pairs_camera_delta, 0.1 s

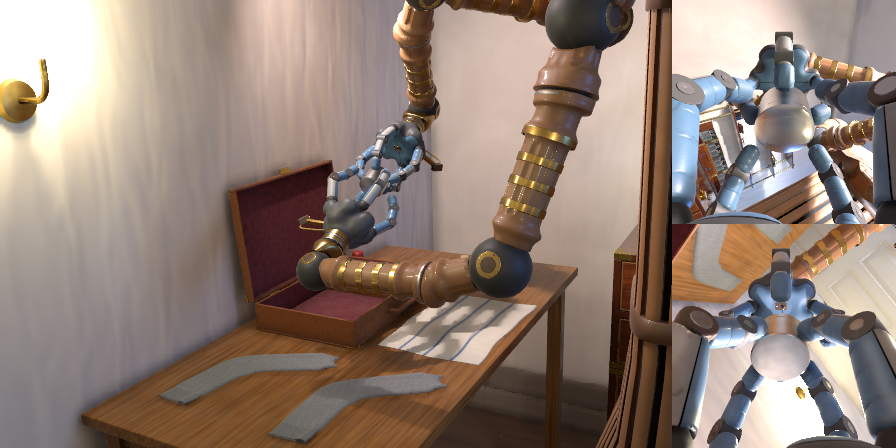R 104 -113 1709, -44 66 -60, -25 -74 -63, 53, tips 0 -37 178, 32 -1 178, 0 35 179, -41 0 179. L 84 -88 1687, 45 -66 60, -78 -62 -10, 89, tips 0 55 179, 54 0 179, 0 -54 179, -54 0 179. Base. Camera 1484, -5 -97 -25

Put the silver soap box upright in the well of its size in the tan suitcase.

R: position x=+0 y=+0 z=+0 grip=-15 thumb thumb_x=+1 thumb_y=+13 thumb_z=-6 index index_x=-10 index_y=+0 index_z=-4 middle middle_x=-3 middle_y=-19 middle_z=-8 ring ring_x=+16 ring_y=-1 ring_z=-6 | L: position x=+0 y=+0 z=+0 rotation rx=+0.0 ry=-0.1 rz=+0.0 grip=-4 thumb thumb_x=+0 thumb_y=-3 thumb_z=+0 index index_x=-3 index_y=+0 index_z=+0 middle middle_x=+0 middle_y=+3 middle_z=+0 ring ring_x=+3 ring_y=+0 ring_z=+0 | base forward=+0 left=+0 turn_left=+0.0
